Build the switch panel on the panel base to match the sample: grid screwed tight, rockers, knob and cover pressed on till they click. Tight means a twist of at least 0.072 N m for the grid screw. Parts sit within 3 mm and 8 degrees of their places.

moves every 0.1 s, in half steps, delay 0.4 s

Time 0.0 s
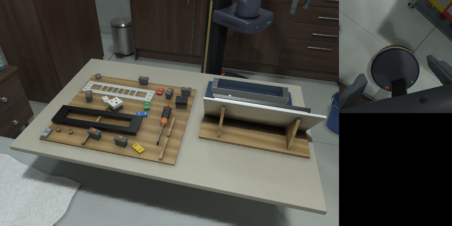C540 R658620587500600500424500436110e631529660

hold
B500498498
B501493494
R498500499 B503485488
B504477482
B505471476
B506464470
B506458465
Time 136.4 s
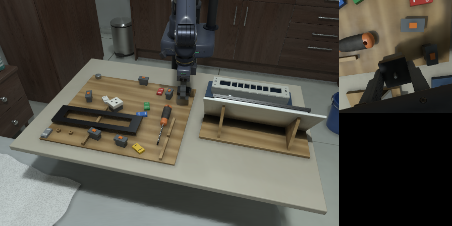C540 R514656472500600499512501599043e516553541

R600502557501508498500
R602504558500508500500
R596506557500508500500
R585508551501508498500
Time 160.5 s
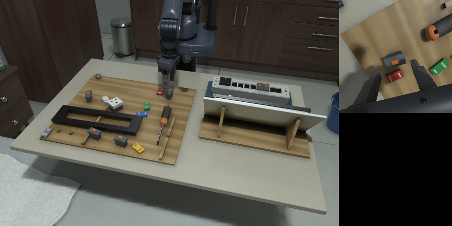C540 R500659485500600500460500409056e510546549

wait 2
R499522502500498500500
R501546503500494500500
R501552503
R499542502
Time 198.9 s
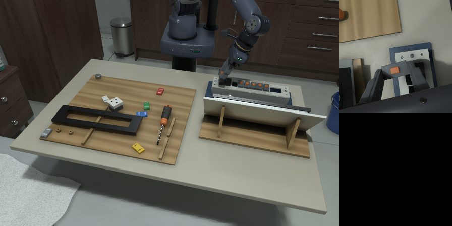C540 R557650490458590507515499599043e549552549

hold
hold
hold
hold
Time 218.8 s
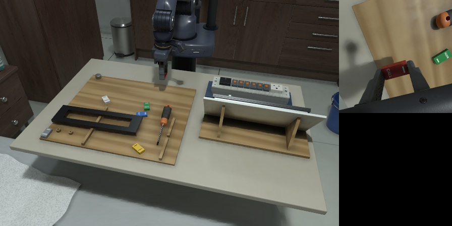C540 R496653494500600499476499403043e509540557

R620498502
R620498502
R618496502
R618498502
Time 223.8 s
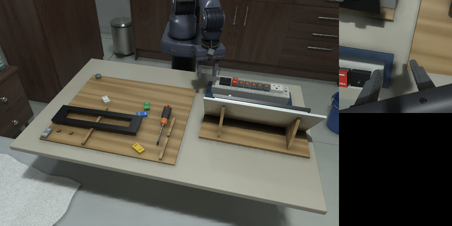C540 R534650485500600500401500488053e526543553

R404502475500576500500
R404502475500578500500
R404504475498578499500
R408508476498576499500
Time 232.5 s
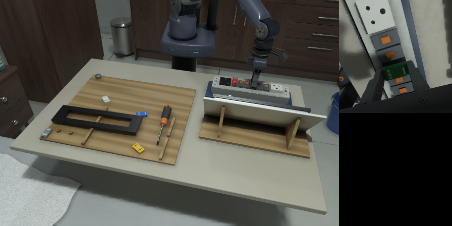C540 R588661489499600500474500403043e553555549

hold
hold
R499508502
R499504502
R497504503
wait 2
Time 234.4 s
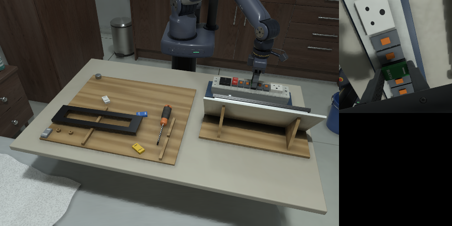C540 R588662489500600499474499404043e553555549

R497504501
R499508502
R499512502
R499514502
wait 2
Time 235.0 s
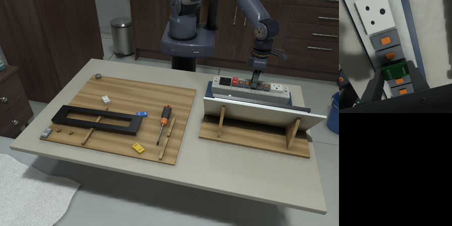C540 R588662489500600500474500403043e553555549

R497506503
R497500503500500500514
R497494503500500500510
hold
hold
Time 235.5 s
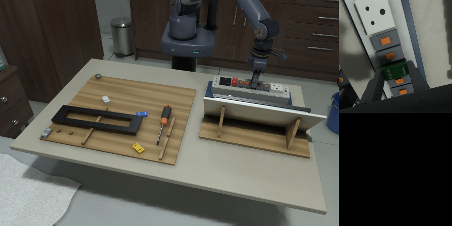C540 R588662489500600500474500403043e553555549

hold
hold
hold
R496464500500498500500
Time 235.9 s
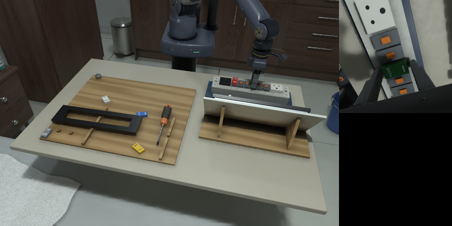C540 R588662490500600500474500403053e553555549

R487432499500494500503
R448434496500488500500
R405458495500484500500
R382482494500484500500
R376496494500482500500
R374502493500482500500
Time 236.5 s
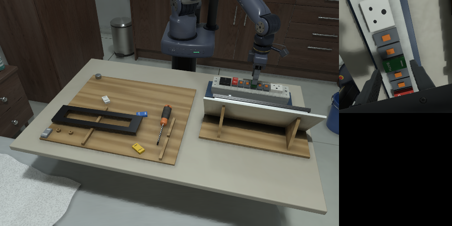C540 R587655489500600500476500403056e551552551

R374500493499484502500
R373500495499484502500
R374500493500484500500
R376502494502484501500
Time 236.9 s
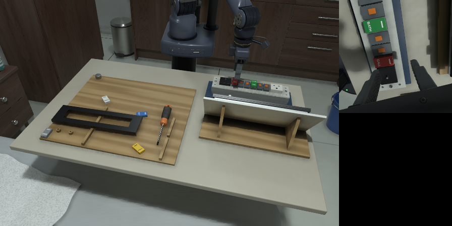C540 R565650488500600500488500401056e539545554

R374502493499484502500
R376502494499484502500
R373500495499482502500
R376502494499482502500
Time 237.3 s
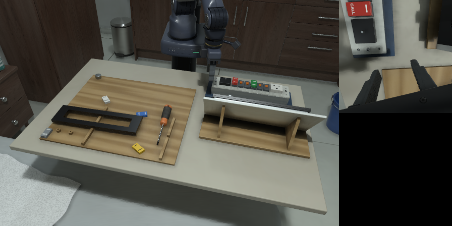C540 R534650486501600500502500400056e524542554

R376502494500484500500
R374502493502484501500
R374502493499484502500
R376502494499484502500
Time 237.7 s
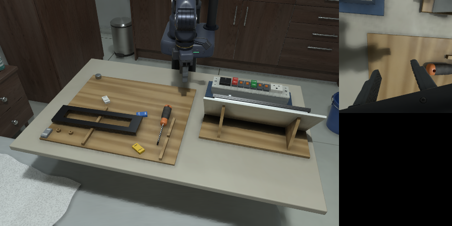C540 R510651484500600500513500401056e515543553

R376500494499484502500
R376502494499484502500
R376504494500482500500
R377504494500482500500
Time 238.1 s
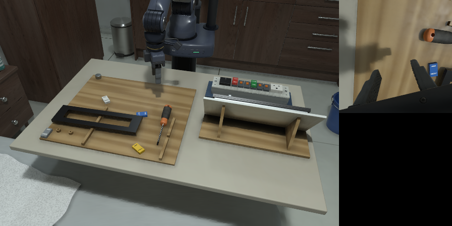C540 R484651483500600500526500403056e503546550

R380510493499484502500
R401530495499488502500
R428548497499490502500
R460554499
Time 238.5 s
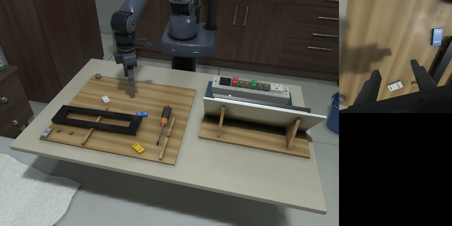C540 R457652481501600500538500407056e490553547

R485546500
R499526502
R501508503
R502500501500500500500
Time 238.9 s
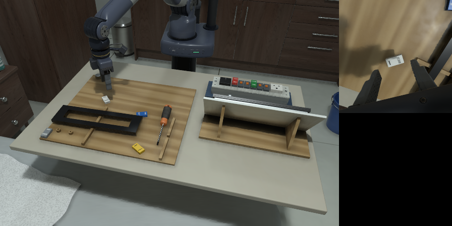C540 R435658480501600500547500412056e478564543

R502498501
hold
hold
hold
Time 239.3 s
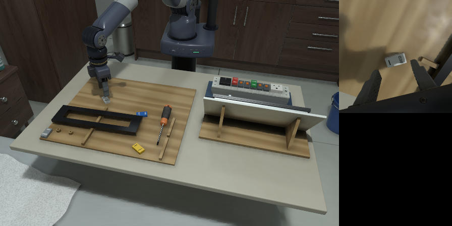C540 R433665480500600500547500412056e476568542

hold
R504498501
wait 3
R501522503
R501546503
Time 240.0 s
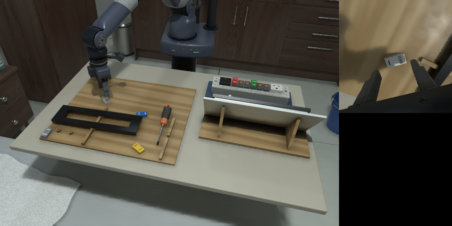C540 R433665480500600500547500412056e476568542

R499554502
R499542502
R501524503
hold
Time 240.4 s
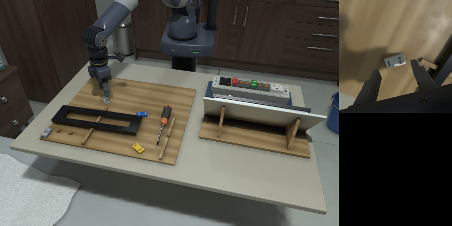C540 R434666480500600500547500412056e476569541

hold
R500498500500500500460
R500498500500500500460
R501498503500500500460
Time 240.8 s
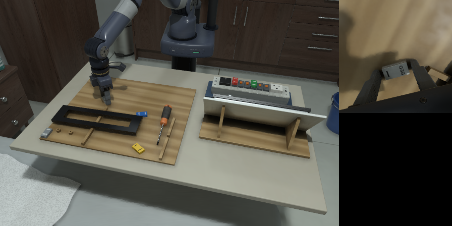C540 R433676480500600500547500412056e474573539

R501498503500500500460
R499498502500500500490
R499498502500500500490
R501498503499500502490
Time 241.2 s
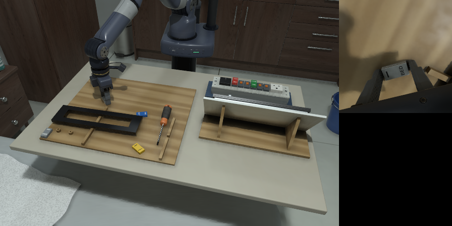C540 R433676479500600500547500412043e474573539

hold
hold
hold
hold
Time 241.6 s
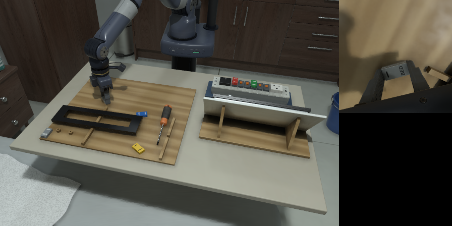C540 R433676480500600500547500412043e474573539

hold
R500466500
R502432501500508500500
R508406501498534499500
R521400502499562497500
R544414503501574498500
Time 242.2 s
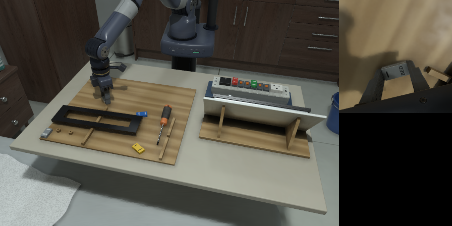C540 R434675480500600500547500412043e474573539

R569438504500576500500
R592462506500576500500
R609482507501574498500
R618492506501574498500
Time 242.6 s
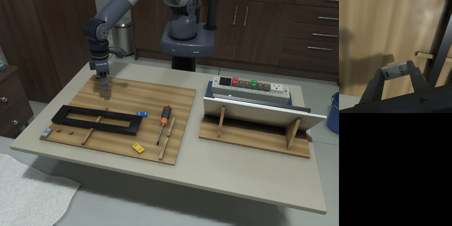C540 R437656480500600499517499402043e478564544

R620496507500574500500
R620498507500574500500
R620498507499572497500
R620498507499572497500
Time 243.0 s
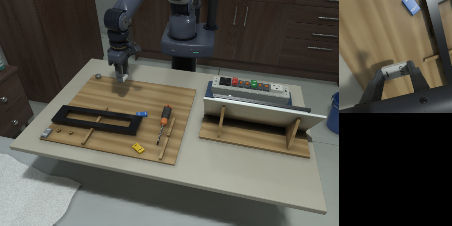C540 R457649480500600500462500407043e489553548

R620496507499572497500
R620496507501574498500
R621498505501574498500
R618498506498572499500
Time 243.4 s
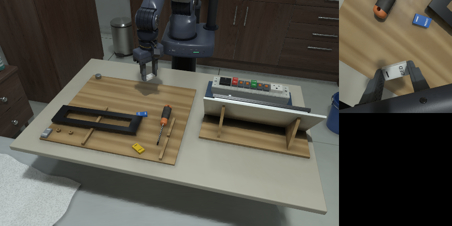C540 R483649482499600499420499440043e502547550

R620498507498572499500
R618498506499572497500
R618498506499574497500
R617498508501572498500
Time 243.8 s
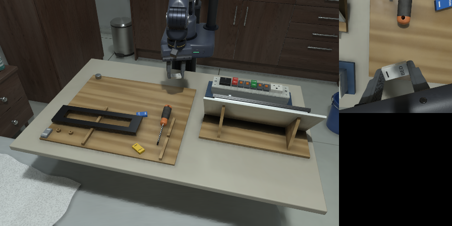C540 R513648483499600500400499497043e516543553

R620498507501572498500
R618498506499572497500
R618496506499572497500
R620496507499574497500
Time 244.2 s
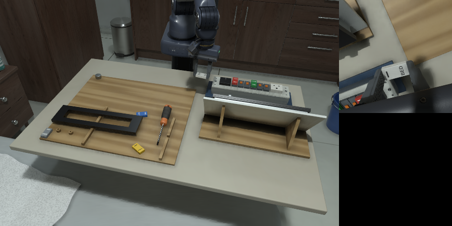C540 R535648484499600499410499543043e525543553

R618498506498574499500
R616498505498572499500
R617500508499572497500
R616502507499572497500
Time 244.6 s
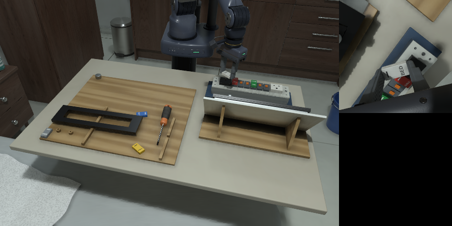C540 R561648485499600500445500583043e536545553

R607506506499570497500
R578518505501550498500
R540528503501524498500
R513520501499508497500
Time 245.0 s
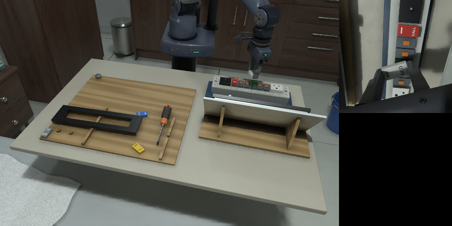C540 R587648486499600499495501600043e549550552

R503506503498502499500
hold
hold
hold
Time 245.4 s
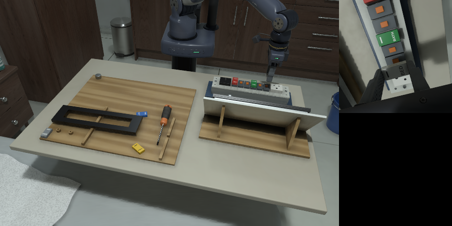C540 R601653486499600500525500597043e558558549

hold
R496498500
R494498500
hold
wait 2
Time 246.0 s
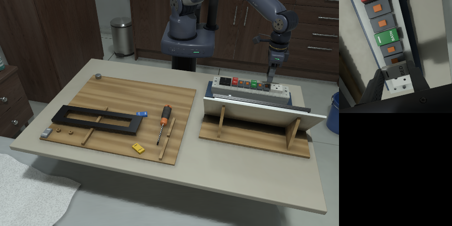C540 R601653486499600499526501597043e558558549

R499520502
R499542502499500497500
R499544502
R497528501
R499520502
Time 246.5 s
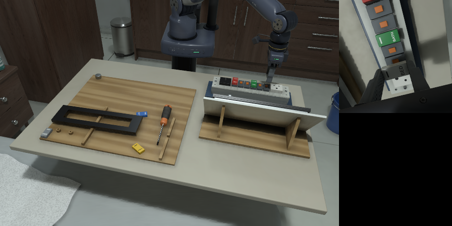C540 R601653486499600499526501597043e558558549

R499518502
R499510502500498500500
hold
hold
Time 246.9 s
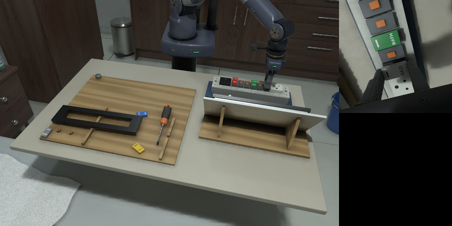C540 R601661486500600499526501597043e559561547

R499504502
R499500502500500500514
R499498502500500500510
hold
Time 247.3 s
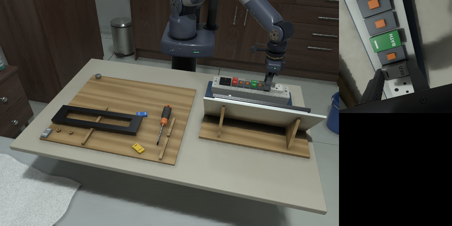C540 R601662486500600499525501597043e560561547

hold
hold
hold
R496462500498498499500
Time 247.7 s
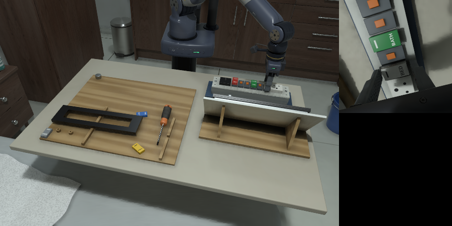C540 R601662486500600499525501597053e560561547

R485430500497494503503
R446432500493484508500
R406456497491478512500
R383478497491478512500
R373492495493478512500
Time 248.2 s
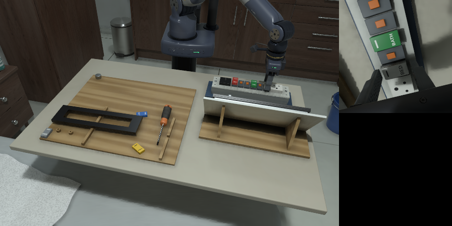C540 R601657486500600498524502597053e558558549

R372500497492478514500
R370500496492478514500
R374500493492478514500
R374500487494478515500
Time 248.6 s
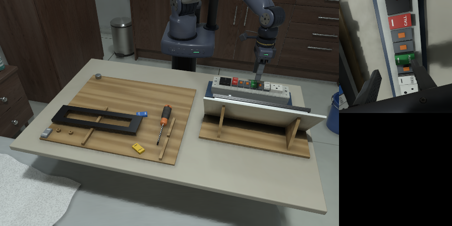C540 R584649485494600492510508599056e550550553

R373500478494476515500
R375500468493476517500
R380500456493478517500
R384500445495478517500
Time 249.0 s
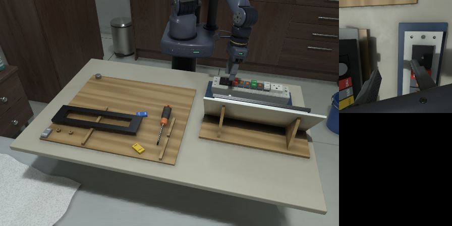C540 R557650484486598485493514599056e539543556

R394500432494478519500
R398500421494476519500
R407500414494478519500
R415500406494480519500
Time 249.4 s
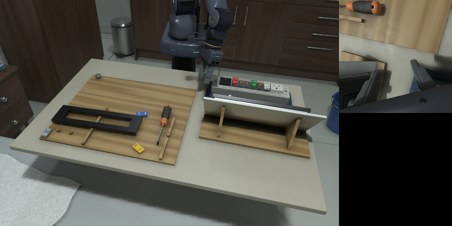C540 R530650477479595478474516595056e529542555

R423500396497480518500
R427498391497480518500
R431498391497480518500
R433500394496480520500
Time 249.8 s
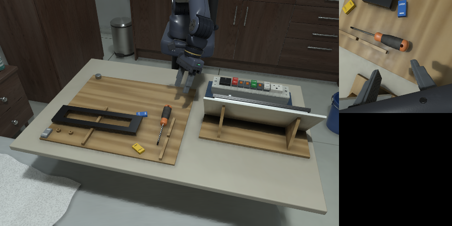C540 R508650461470591471456514589056e522548546

R436508397496480520500
R440520403496482520500
R454540426497488514500
R472556452497494507500
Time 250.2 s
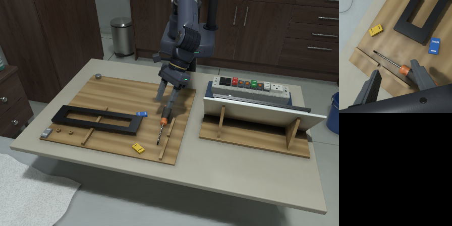C540 R492650438463586465442508581056e516561534

R486556475
R497546490
R501524498
R502508501
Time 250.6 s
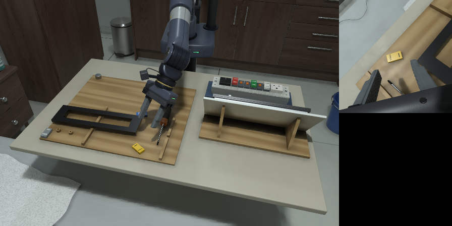C540 R479655418457581459432500573056e512581522

R502500501500498500500
hold
R499498502
hold
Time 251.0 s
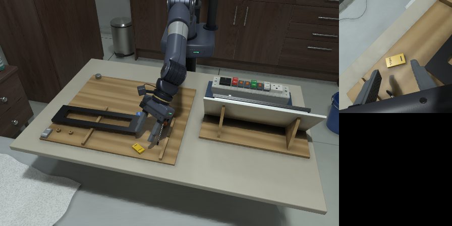C540 R477665415457580458431500572056e511591519

hold
hold
R501498503
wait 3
R490512494501500498500
R482526486504500495500
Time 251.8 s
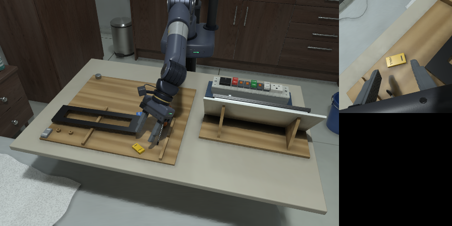C540 R477665415457580458430500572056e511590519

R478534485
R482528486
R485524490
R488520491
R493510495
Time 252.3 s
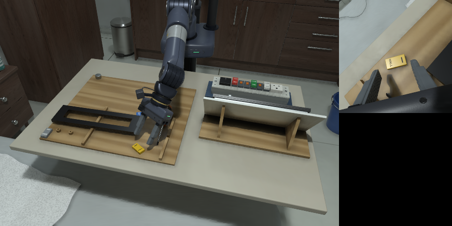C540 R476668413458581459430500572056e509596517

hold
hold
R499498502500500500460
R499498502500500500460
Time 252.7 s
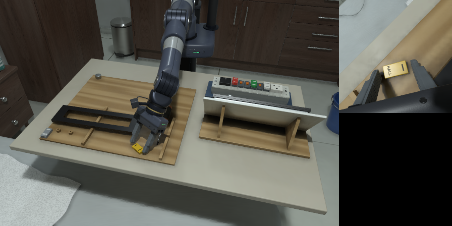C540 R472674410459582460430500572056e508607516

R499500502500500500460
R499498502500500500460
R501498503500500500490
R501498503500500500490
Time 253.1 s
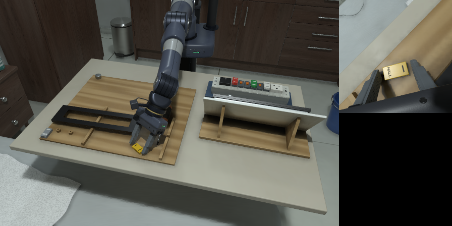C540 R472674410459582460430500572046e507609516

R499498502500500500490
hold
hold
hold
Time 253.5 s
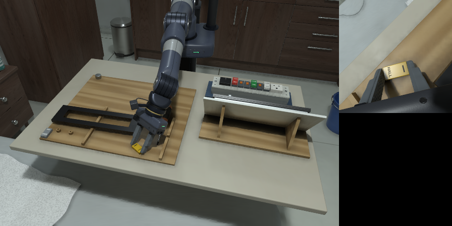C540 R472674410459582460430500572042e508609516

hold
R501466503501498498500
R500430504503494499500
R507400514512476498500
R516396526523460496500
